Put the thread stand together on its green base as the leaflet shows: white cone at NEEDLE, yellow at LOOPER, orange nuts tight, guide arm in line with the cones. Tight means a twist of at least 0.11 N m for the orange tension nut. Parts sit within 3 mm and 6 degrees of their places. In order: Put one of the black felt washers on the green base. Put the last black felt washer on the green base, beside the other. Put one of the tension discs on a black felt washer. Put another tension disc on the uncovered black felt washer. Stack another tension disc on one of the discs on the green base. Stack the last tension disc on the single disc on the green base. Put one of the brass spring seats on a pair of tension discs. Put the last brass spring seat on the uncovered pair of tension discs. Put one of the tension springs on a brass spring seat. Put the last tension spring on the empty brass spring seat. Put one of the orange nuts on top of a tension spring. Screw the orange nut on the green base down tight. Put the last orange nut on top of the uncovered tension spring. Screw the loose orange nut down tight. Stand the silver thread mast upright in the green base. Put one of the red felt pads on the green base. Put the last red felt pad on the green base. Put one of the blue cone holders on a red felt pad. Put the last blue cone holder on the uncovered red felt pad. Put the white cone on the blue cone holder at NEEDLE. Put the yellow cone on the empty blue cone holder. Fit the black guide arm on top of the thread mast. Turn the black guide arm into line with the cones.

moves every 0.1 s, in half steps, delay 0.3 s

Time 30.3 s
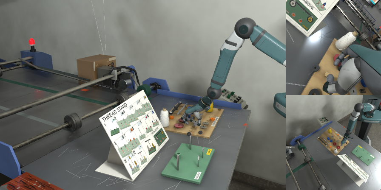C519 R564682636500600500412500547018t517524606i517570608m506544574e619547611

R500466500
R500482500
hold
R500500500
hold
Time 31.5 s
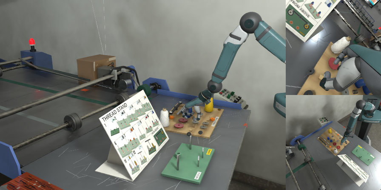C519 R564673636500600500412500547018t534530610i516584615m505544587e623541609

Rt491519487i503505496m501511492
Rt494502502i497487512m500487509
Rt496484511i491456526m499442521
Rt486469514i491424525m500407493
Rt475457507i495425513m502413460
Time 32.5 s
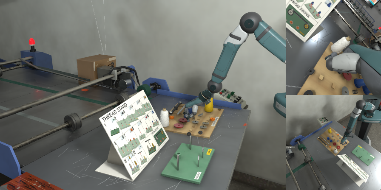C519 R564673636500600500412500547000t536562586i517558627m506546586e623541609

R500524492500498500500
R499540488500496500500
R498550486
R499550488500498500500
R500542492500498500500
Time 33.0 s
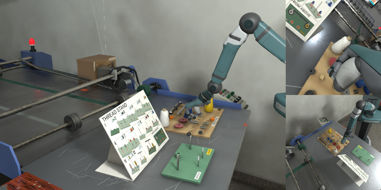C519 R564675635500600500412500547000t521545581i517548624m506543575e622542609

R498528494
R498516494500498500500
R496508491
R495502489501498502500
R495500489501496502500
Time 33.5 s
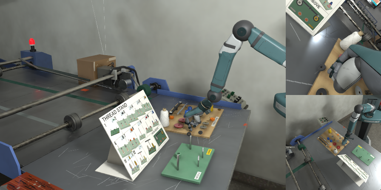C519 R563686633500600500411500545000t521544581i517547624m506543575e616550611

R495500487
R495500487500496500500
R495500487
R497500488500498500500
R497500488500498500500
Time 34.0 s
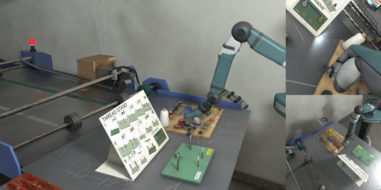C519 R562687630499600500410499543000t521544581i517547624m506543575e615551609

R495500489
R496500493500498500500
hold
hold
R502484499
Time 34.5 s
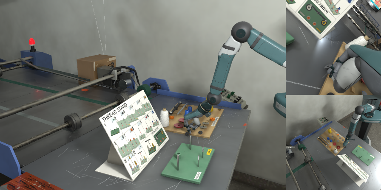C519 R561687627499600500409499541000t521544581i517547624m506543575e614551608

R508468500
R531464508500504500500
R553474519500510500500
R564484525500512500500
R564492525499512498500
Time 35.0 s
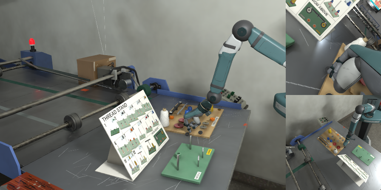C519 R562684627500600500409499541000t521544581i517547624m506543575e616548607

R555494521499510498500
R541496516500508500500
R521498511500506500500
R508500506
hold
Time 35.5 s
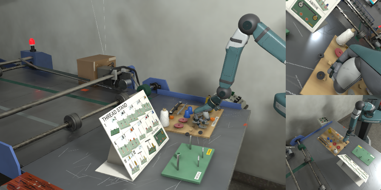C519 R576680632500600500413500549000t521544581i517547624m506543575e623542610

hold
hold
R499518502
R497534505
R495532503
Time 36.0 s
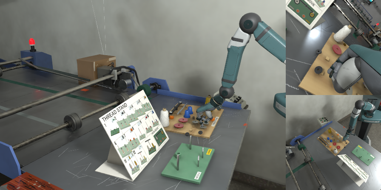C519 R579680633500600500414500551000t521544581i517547624m506543575e624542611

R496518499500498500500
R496508491
R495502487500496500500
R493500487500496500500
R493500487500496500500
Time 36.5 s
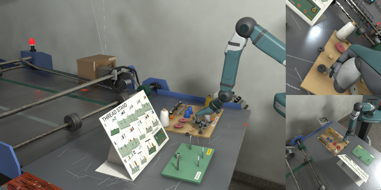C519 R578685634500600500414500550000t521544581i517547624m506543575e620546613

R493502487500496500500
R493504487500496500500
R493508489
R494508491500498500500i500501500
R496502493i500501501
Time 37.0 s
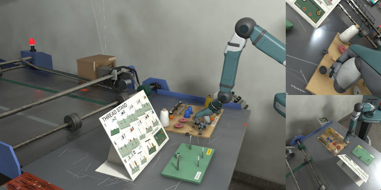C519 R576686631500600500412500548000t521544581i517547624m506543575e619547612

R497492495
R484478502500498500500
R470470510
R451480517
R442496522
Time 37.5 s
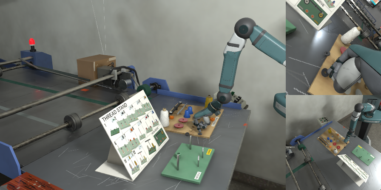C519 R575685629500600500411500546000t521544581i517548624m506543575e618547610

R444512523500498500500
R453520518
R471524510
R488524501
R496514493
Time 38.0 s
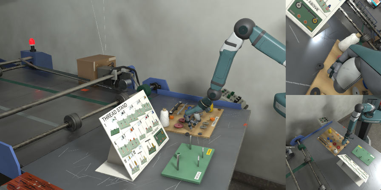C519 R562684634500600500411500545000t521544581i517548624m506543575e618548610

R497506488500498500500
R496500485500496500500
R494500485500496500500
R494502485500496500500
R494506485500496500500
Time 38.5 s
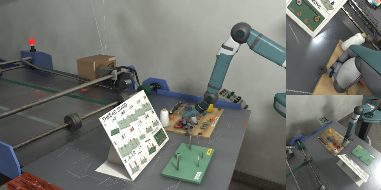C519 R559687633500600500410500544000t521544581i517548624m506543575e614552610

R495508487
R495510487500498500500i500499500
R495512487500498500500i500501500
R493508487500496500500
R495504487
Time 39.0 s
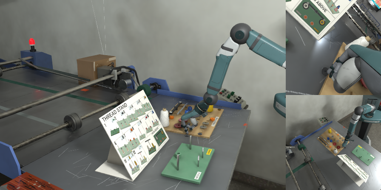C519 R558689629500600500409500541000t521544581i518547624m506543575e613553609

R494502485500496500500
R494502483i499502501
R492502486500496500500
R496502491i499503501
Ri499504501
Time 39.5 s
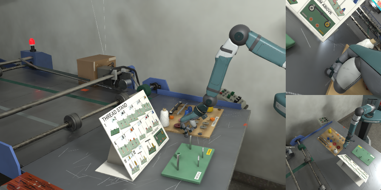C519 R556690626500600500408500538000t521544580i518545624m506543575e611554607

hold
hold
R499482498i499505502
R499468498i499506502
R501482502i500499500
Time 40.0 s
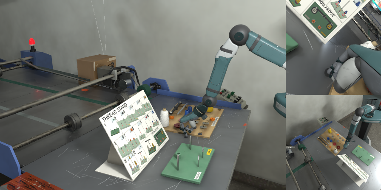C519 R555690625500600500407500537000t521544580i517546624m506543575e611554606

R503510503500502500500
R501516504
R501508502
hold
hold
